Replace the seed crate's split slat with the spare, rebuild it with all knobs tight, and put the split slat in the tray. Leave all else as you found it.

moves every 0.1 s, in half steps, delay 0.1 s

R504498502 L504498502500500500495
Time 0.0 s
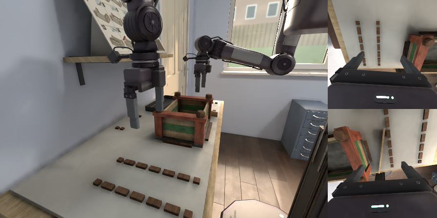C520 R547546444500600500545500589110e632516429 L488540343500600500545500589110e534448289

L505498503500504500500
L509498504500508500491
L516498508500516500500
L523498513500526500487
L528498515499532502500
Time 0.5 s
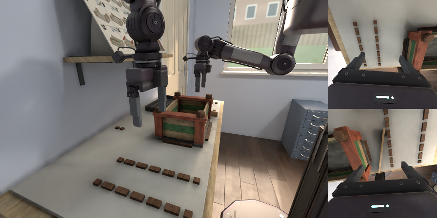C520 R547546444500600500545500589110e632516429 L490541344501600500554499584096e534448289

L530500516499536502495
L531500519500536500500
L531500519500536500495
R502500501 L529500518500536500500
L530500516500536500495
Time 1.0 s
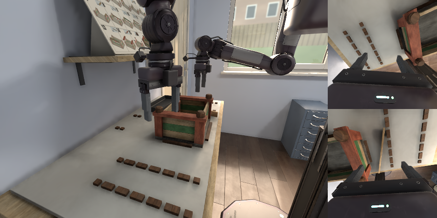C520 R547546444500600500545500589110e632516429 L498541348500600500579500561086e534448289

L531498514500536500500
L531498514500536500496
L530500516500534500500
L530500516500536500495
L530500516500536500500
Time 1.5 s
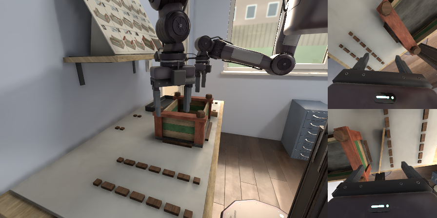C520 R547546444500600500545500589110e632516429 L506541352500600500595500531072e534448289

L530500516500536500495e494494508
L530500516500536500500
L529498518500536500495
L529500518500536500500
L529500518500534500496
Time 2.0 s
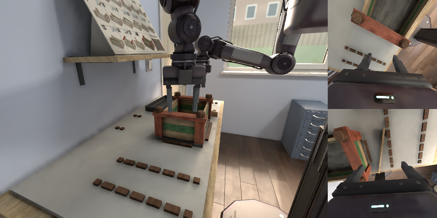C520 R547546444500600500545500589110e632515429 L513541357500600500600500496062e533448290

L530500516500534500500
L530500516500536500495
L530500516500536500500
L529500513500536500495
L528500515500536500500
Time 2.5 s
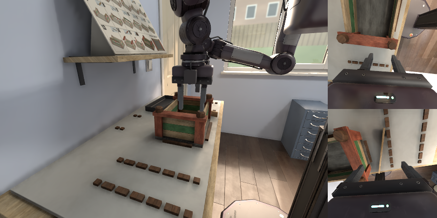C520 R547546444500600500545500589110e632515429 L521542361500600500593500463048e532449292

L530500516500536500500
L530500516500534500500
L530500516500532500500e488498516
L525500514500526500500
L516498509500520500503
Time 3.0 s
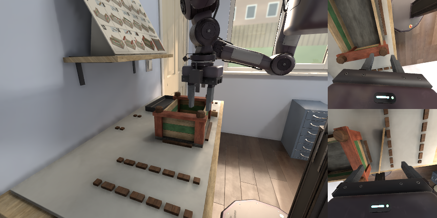C520 R547546444500600500545500589110e632516429 L528543365500600500576500435048e530449295

L508498506500510500500
hold
L504498502500500500500
L504498502500500500503
L504498502500500500495
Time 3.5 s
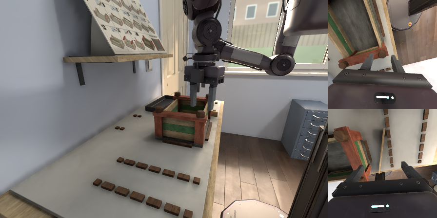C520 R547546444500600500545500589110e631516429 L530543365500600500571500430051e529449297

hold
hold
L502498501500500500505
hold
L502500501
L504504502499500502496
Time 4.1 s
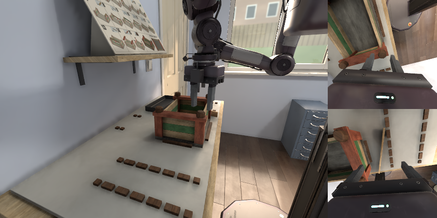C520 R547546444500600500545500589110e632516429 L530543366501600500571499430046e529449297

L504506500
L503508499500500500500
L502510501
L502510501
L504510502
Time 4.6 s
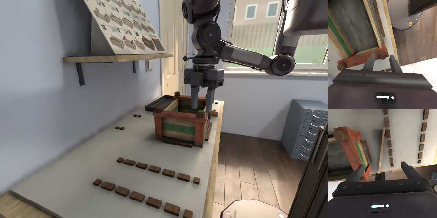C520 R547546444500600500545500589110e632516429 L530545366500600500571500430042e529450297

L504510502500500500503
L504508502
L504508502
L504510500500500500497
L503510499
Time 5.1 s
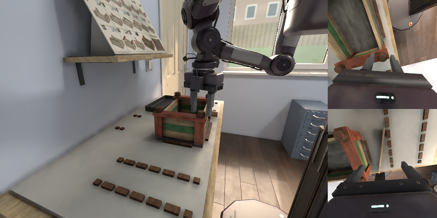C520 R547546444500600500545500589110e632516429 L530548366501600500571499430045e529451298

L502508501
L504506502
L504504502501500503505
hold
L502498501500500500500
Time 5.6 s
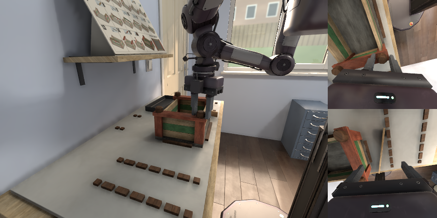C520 R547546444500600500545500589110e632516429 L530550366500600500571500430040e529452298

hold
hold
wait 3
L505498503
hold
L506498501
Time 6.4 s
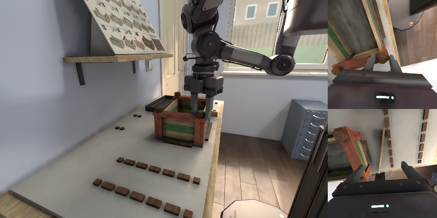C520 R547546444500600500545500589110e632516429 L530550366500600500571500430040e529452298

hold
hold
L502498501500500500460
hold
hold
hold
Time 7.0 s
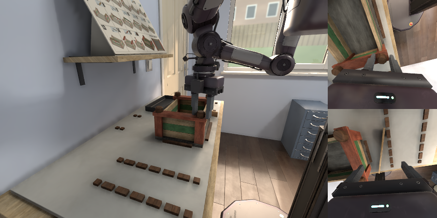C520 R547546444500600500545500589110e632516429 L530550366500600500571500430038e529452298

hold
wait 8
L504498500500498500500
hold
L504498502500496500500
L504498502500494500500
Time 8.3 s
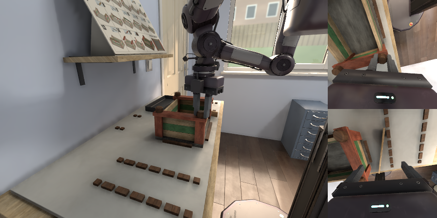C520 R547546444500600500545500589110e632516429 L530550366500600500572500430026e529452298

hold
hold
L504498502500496500500
L504498502500494500500
L504498502500492500500
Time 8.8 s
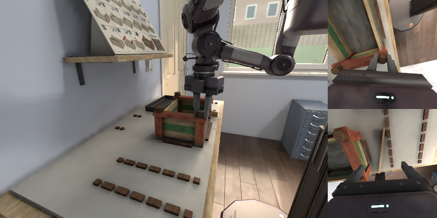C520 R547546444500600500545500589110e632516428 L530550366500600500574500433026e529453298

L504498502500492500500
hold
hold
L502496501500494500500
L502496501500488500500
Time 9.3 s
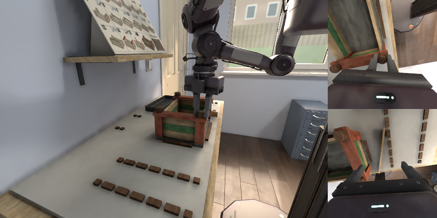C520 R547546444500600500545500589110e632516428 L530550366501600500577500436026e529453298

L502498501500486500500
L502498501500488500500
L502498501500492500500
hold
hold
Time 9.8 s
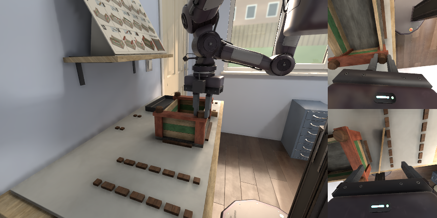C520 R547546444500600500545500589110e632516428 L530550366501600500582500443026e529453298

L504498502500488500500
L504498502500478500500
L504498502500474500500
L504498500500476500500
L504498500500484500500
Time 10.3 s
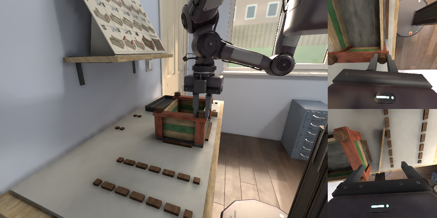C520 R547546444500600500545500589110e631516429 L530550366500600500589500455026e529453298

hold
hold
L504498500500500500506
hold
hold
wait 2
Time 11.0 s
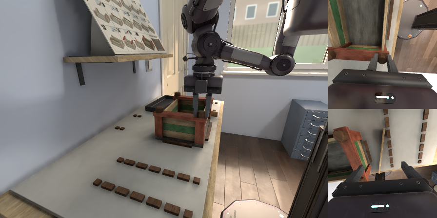C520 R547546444500600500545500589110e632516428 L530550366500600500592500461026e529454297

hold
L504498502
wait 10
L504498502500494500500
L504498502500482500500
L504498502500472500500
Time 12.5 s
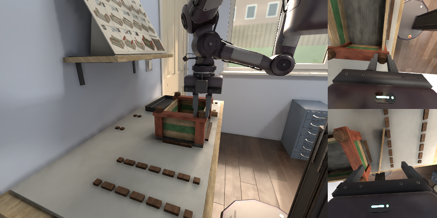C520 R547546444500600500545500589110e632516428 L530550366500600500594500465026e529454298

L504498500500468500500
L504498500500468500500
L504498500500470500500
L503498499500470500500
L503498499500470500500
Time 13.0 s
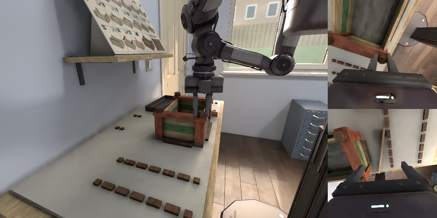C520 R547546444500600500545500589110e632516428 L530550366500600500600500493026e529455297

L503498499500470500500
L504498500500470500500
L502498501500470500500
L502498501500470500500
L504498502500470500500
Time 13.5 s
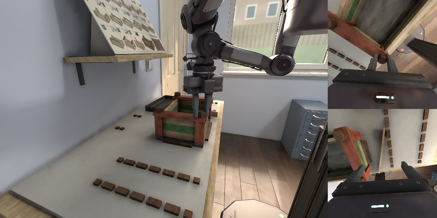C520 R547546444500600500545500589110e632516428 L529550367500600500598500522026e530455297

L504498502500470500500
L504498502500470500500
L503498499500470500500
L503498499500470500500
L503496499500470500500
